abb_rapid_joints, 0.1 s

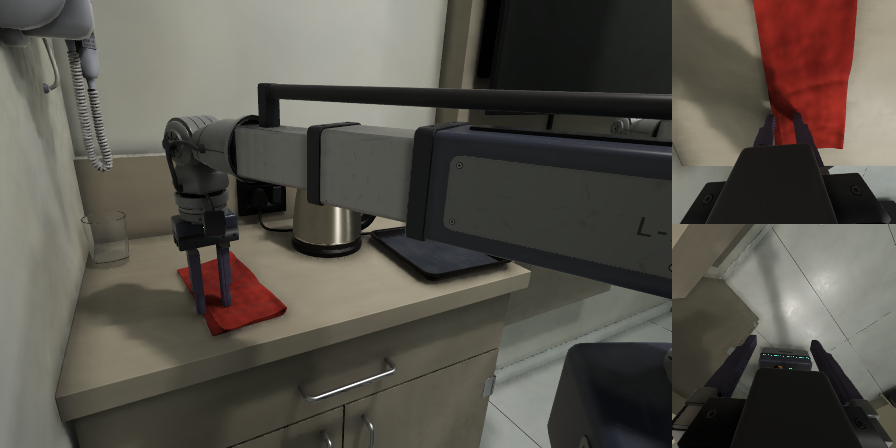R joints -18 161 209 0 -90 18, 784 64 18, 0 0 -100, 0 -100 0, 80. L joints 74 87 89 1 -90 -23, 211 724 18, 1 -1 -100, 78 -63 1, 26. Torso joints 687. Camera -216 395 328, 90 29 -34, 32 -95 3
T_ROB_R: MoveAbsJ [-17.7,161.0,209.1,0.0,-90.0,17.7], vmax, fine, tool0;
T_ROB_R: g_MoveTo 80.0;
T_ROB_L: MoveAbsJ [74.1,86.9,89.0,0.9,-90.0,-23.1], vmax, fine, tool0;
T_ROB_L: g_MoveTo 26.2;
Set_torso [687.2];

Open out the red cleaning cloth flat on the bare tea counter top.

T_ROB_L: MoveAbsJ [73.9,86.3,88.4,0.9,-90.0,-22.9], vmax, fine, tool0;
